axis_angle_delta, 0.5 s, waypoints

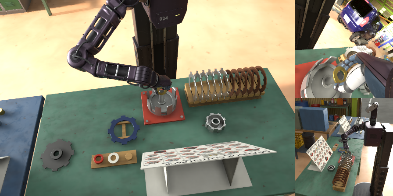R 314 -107 135, 2 0 -100, -34 94 0, 42, tips 13 11 105, 20 66 105, 5 66 106, -8 35 48, -18 34 43. Base. Camera 878 -295 912, -57 12 -81, 29 96 -6

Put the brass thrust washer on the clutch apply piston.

position: 0.1 0.0 -2.9; rotation: 0.49 -0.87 0.02 2.0; gripper: 2.7; thumb: 0.1 1.1 -0.1; index: 0.0 -0.5 0.0; middle: 0.0 -0.6 -0.1; ring: 0.0 0.0 0.0; little: 0.0 0.0 0.0
base: 0.0 0.0 0.0
